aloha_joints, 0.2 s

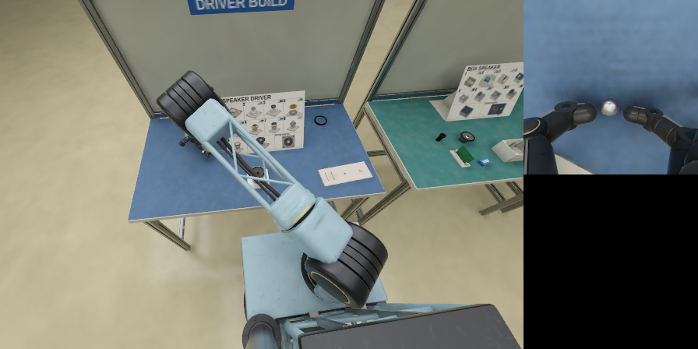R joints -42 66 -19 73 25 45 -22, 755 421 9, 0 0 -100, 79 61 0, 33, tips 0 -30 158, 30 125 156, 0 27 160, -30 125 157. Torso joints 631. Base. Camera 8 195 917, 52 -7 -85, -13 -99 0
[-0.733, 1.155, -0.332, 1.274, 0.443, 0.782, -0.388, 0.22, 0.000, -0.030, 0.158, 0.030, 0.125, 0.156, 0.000, 0.027, 0.160, -0.030, 0.125, 0.157, 0.631, 0.000, 0.000, 0.000]

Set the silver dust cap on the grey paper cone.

[-0.733, 1.154, -0.332, 1.275, 0.444, 0.782, -0.388, 0.17, 0.000, -0.025, 0.158, 0.030, 0.125, 0.156, 0.000, 0.023, 0.160, -0.030, 0.125, 0.157, 0.631, 0.000, 0.000, 0.000]
